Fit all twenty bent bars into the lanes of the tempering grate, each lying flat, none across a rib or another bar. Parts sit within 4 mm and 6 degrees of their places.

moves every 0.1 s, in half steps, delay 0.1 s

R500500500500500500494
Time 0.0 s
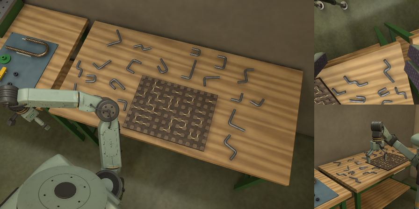C567 R360773350500600500422500562120e441752354

R501502502500502500500
R502502506500506500488
R503504509500512500500
R503508514500516500494
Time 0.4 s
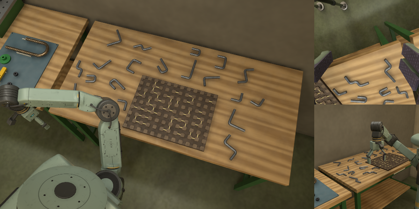C567 R361773351500600500424500565107e442752354

R504512520500524500500
R506514525500530500492
R507514527500534500500
R508516529500536500493
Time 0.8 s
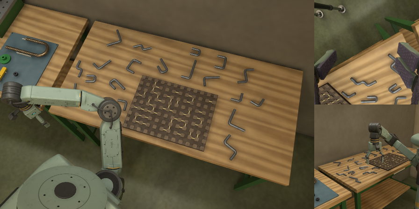C567 R362776356500600500441500580095e444751354

R506516530500536500500
R505516532500538500494
R506516530502536499500e506510506
R506516530502536499494e503524516
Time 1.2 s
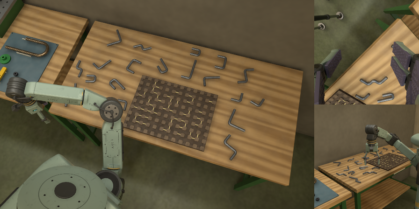C567 R363779362500600500462501593082e446751353

R508516529500536500500
R508516529500536500494
R508516529500538500500
R508516529501538502493
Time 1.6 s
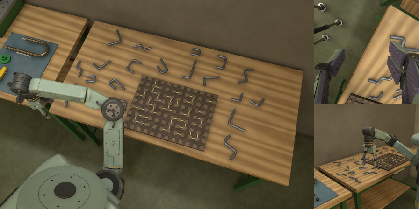C567 R365783369500600500493501600071e448754355

R508516529501538502500
R508516529502536499494
R507516527502536499500
R508516529500536500492e504510505
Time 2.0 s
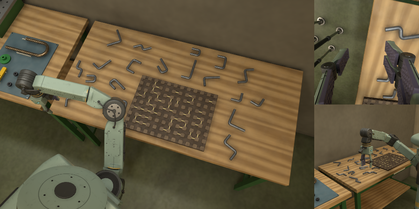C567 R366786375500600500517500599057e449754355

R508516531500536500500
R506518530500536500495
R506516530500538500500e503506503
R508514529500538500493
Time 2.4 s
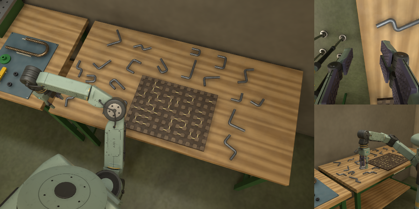C567 R368790381500600500544500590046e450755356

R508514531500536500500
R508514531502536499493e501508504
R506516530502538499500
R506518530500536500500
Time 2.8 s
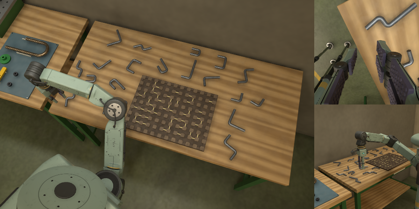C567 R369793388500600500567500574033e450756356

R508516529501536502500
R510516528501538502500
R510516528502538499500
R506516530502536499500
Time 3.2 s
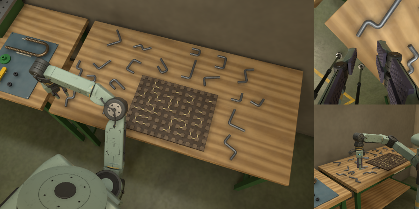C567 R371797394500600500585500552033e450757357

R506516530500536500500
R506516532500536500500
R506516532500536500500
R505514528500534500500
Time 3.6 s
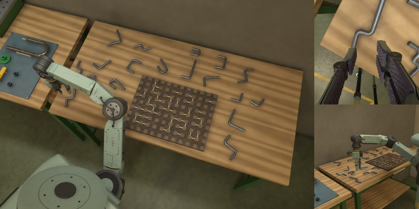C567 R373800401500600500596500527033e449758357

R506514523500532500500
R504510520502526499500
R503508514502518499500
R501504508500512500500
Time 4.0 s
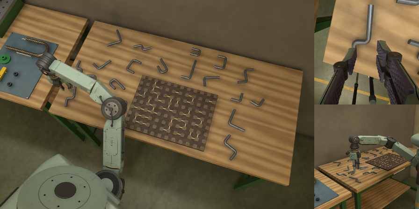C567 R374803406500600500600500506033e448759358

R502504506500506500500
hold
hold
R500502500500500500503
R499512503
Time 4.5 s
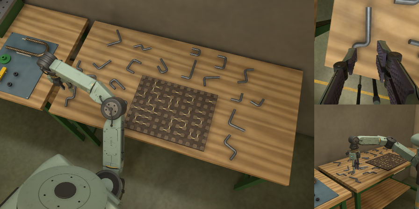C567 R374804407500600500600500502033e448759358

R501526504500500500497
R502540506
R504550507
R504554505
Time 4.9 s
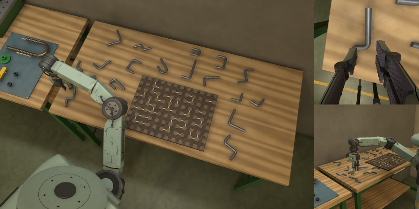C567 R374809408500600500600500501030e449761359

R502552506
R502548506
R502542506
R501532504
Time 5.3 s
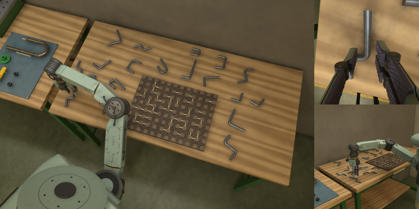C567 R375820409500600500600500501031e451766361

R501522502
R501512502
hold
R500500500
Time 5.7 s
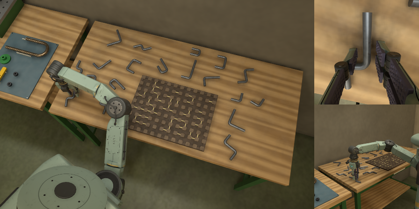C567 R375826410500600500600500501031e451769362

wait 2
R500500500
R500502500
hold
R501502502
R501502502
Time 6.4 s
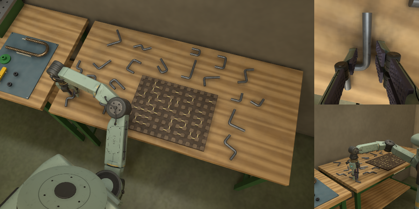C567 R375826410500600500600500501031e451769362

R500502500
R500502500
R500502500
R500504500
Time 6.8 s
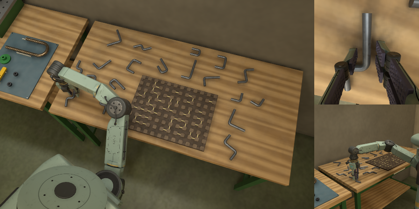C567 R375826410500600500600500501031e451769362

hold
R500500500
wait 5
R500498500500500500496
R500496500500500500469
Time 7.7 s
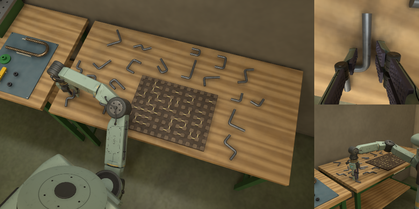C567 R375826410500600500600500501031e451769362

hold
hold
hold
hold
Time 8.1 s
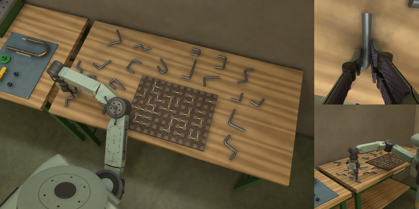C567 R375826410500600500600500501013e451769362

hold
hold
hold
hold
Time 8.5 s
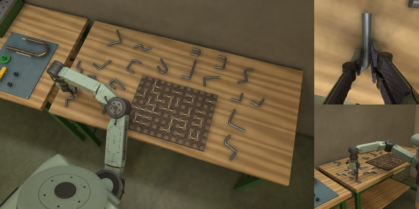C567 R375826410500600500600500501013e451769362

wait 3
R500494500
R500488500
R500478500
R500474500
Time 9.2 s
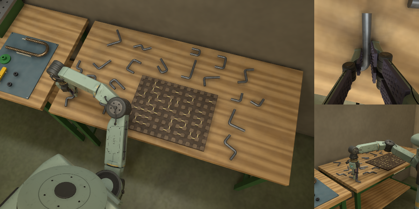C567 R375825410500600500600500501013e451768362

R500470500
R499472498
R499482498
hold
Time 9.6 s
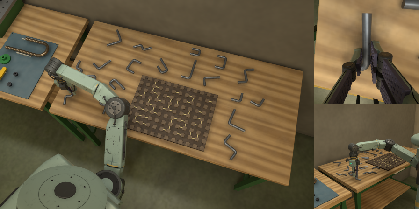C567 R375819410500600500600500501013e450766361

hold
R511488501500498500500
R523476501500494500500e521504499
R540474501501490502500e536514501
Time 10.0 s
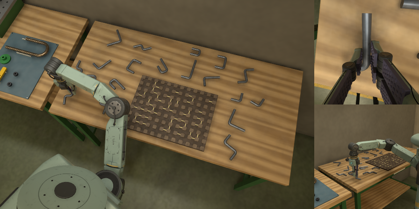C567 R376818410501600500600499502013e451765361

R556482502498486501500
R576488506498480501500
R589492508500476500500
R597498507500474500500
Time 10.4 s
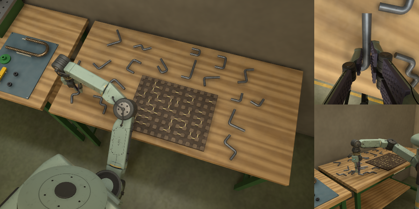C567 R388814411500600500599500513013e461767359

R602498508499472498500
R604498509499470498500
R604498509498470501500
R606500507498472501500
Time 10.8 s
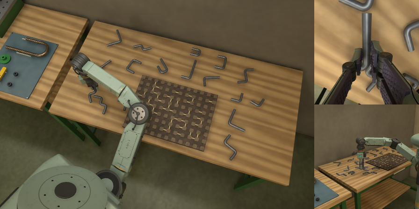C567 R412813413500600501593500536013e481769353

R608500506500472500500
R601500506500472500500e556504464
R603500505499472498500
R601500506499472498500
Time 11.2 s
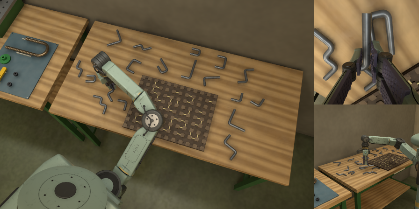C567 R433813414499600500584500554013e491770347

R604500507500470500500
R604498507500470500500
R606498507499472498500
R604500507499472498500
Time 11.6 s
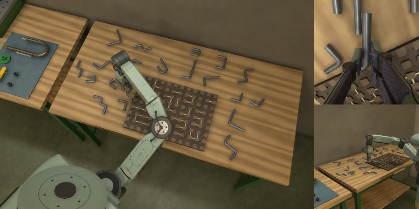C567 R458813415499600500569500573013e503773338

R606500509500472500500
R604498507500472500500
R601498506499470498500
R597500507499472498500
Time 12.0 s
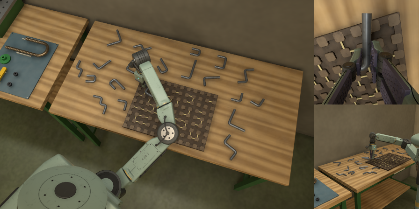C567 R478814417499600500554500584013e507775334

R593504507499474498500
R576508506500478500500
R561512507502482499500
R544516504501488497500
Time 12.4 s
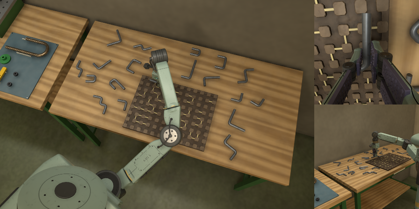C567 R498815418499600500537501593013e510777332

R528518503499492498500
R511512502
R503504501
hold
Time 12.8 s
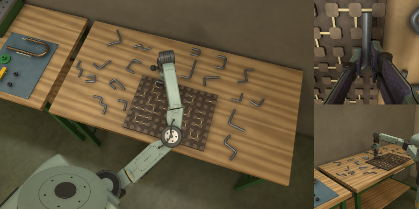C567 R505818419500600500530500595013e511779332

hold
R500504500
R500512500
R502516499
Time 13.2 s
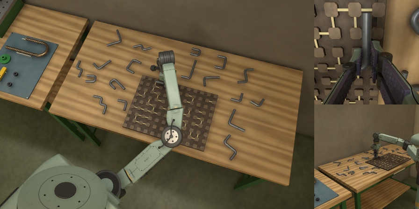C567 R505819419500600500530500595013e511779332

R501516497
R501512497
R500508500
hold
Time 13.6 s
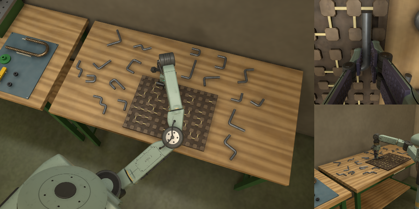C567 R505822419500600500530500595013e512781331

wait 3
R500500500
R499502498
R499502498
R500502500
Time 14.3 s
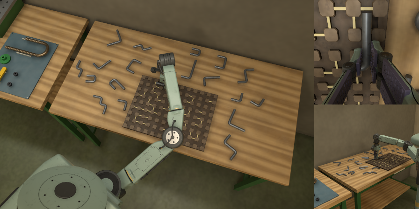C567 R505823419500600500530500595013e512781331

hold
R500500500
R500500500
hold
R500502500
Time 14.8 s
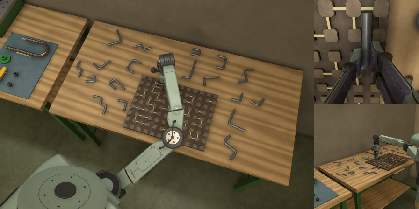C567 R505824419500600500530500595013e512782331

hold
R500498500
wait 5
R500500500500500500515
R500500500500498500508
hold
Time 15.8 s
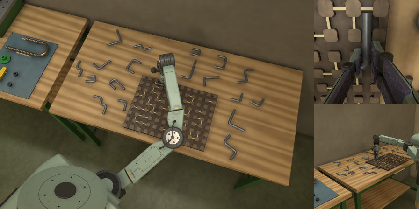C567 R505824419500600500530500595022e512782331

R500500500500500500500
hold
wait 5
R500494500
R500488500
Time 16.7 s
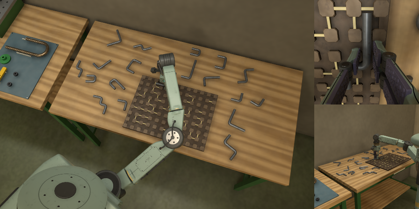C567 R505823419500600500530500595021e512782331

R500476500
R497468499500500500505
R491468497
R481474494
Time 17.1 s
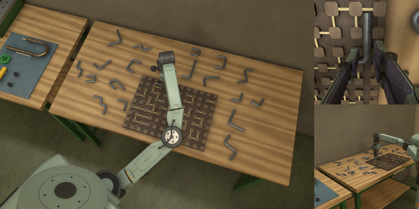C567 R505818419500600500530500595027e511779331

R466480488500498500500
R454484484
R438490479500498500500
R424496475500496500500
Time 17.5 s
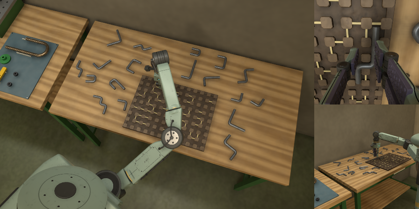C567 R496814416500600500529500596026e511777330

R417500473498496501504
R412502471498496501503
R414502470
R414500470501498502500
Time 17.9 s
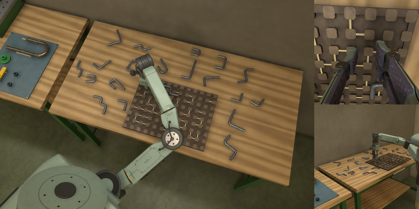C567 R478814410501600500526500597029e511775329

R409500469499496503500
R412500471
R412502471498496501500
R415506474500496500500
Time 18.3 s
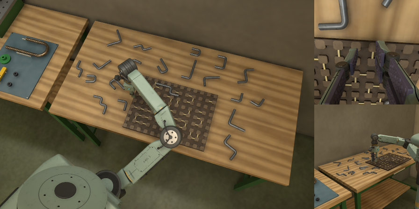C567 R457814402501600500523500597029e509773332

R429510477
R446512482501498502500
R464518487
R476520491
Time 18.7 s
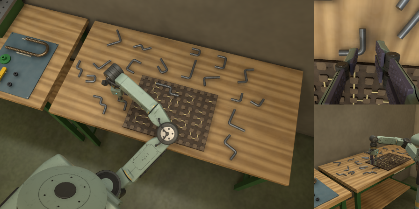C567 R445816398501600501522499598029e506773334

R488514496
hold
hold
hold
R502508499
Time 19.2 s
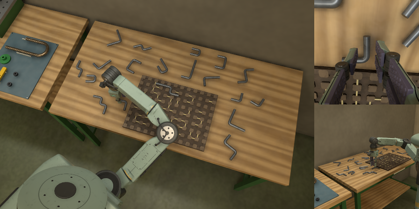C567 R443819398500600500522500598029e506774335

R504516499
R506524500
R506526500
R506526498
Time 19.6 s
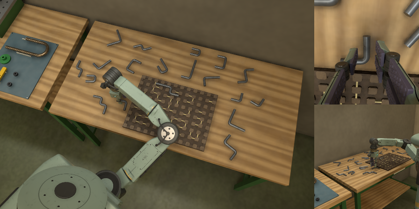C567 R443822398500600500522500598029e507776335

R506520498
R504512499
R502506499
hold
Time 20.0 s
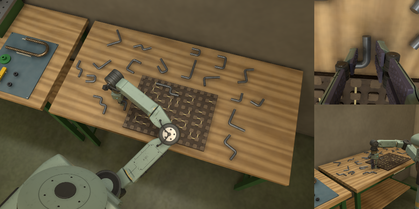C567 R444826397500600500522500598029e508778334

R500500500498500501471
hold
hold
hold
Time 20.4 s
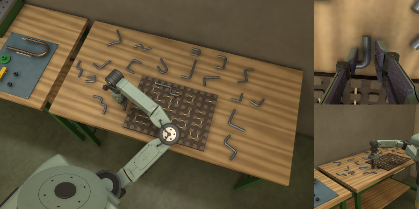C567 R444826397500600500522500598019e508778334

hold
hold
hold
hold
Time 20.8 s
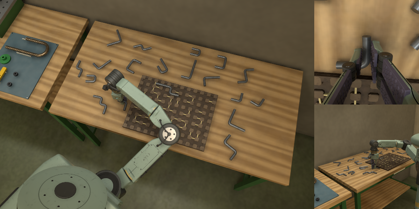C567 R444826397500600500522500598013e508778334

hold
hold
R500496500
R501490502
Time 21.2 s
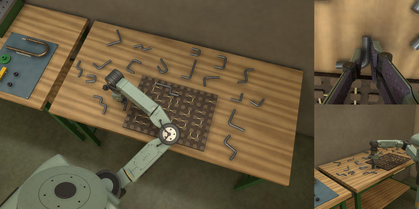C567 R444826397500600500522500598013e508778334

R501476502
R502466499
R508460497502502499500
R518462492500508500500
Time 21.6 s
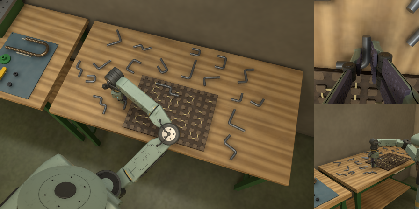C567 R445822397500600500522500598013e508776334

R533468485500514500500
R545474476500520500500
R561482467500528500500
R571490461498532501500
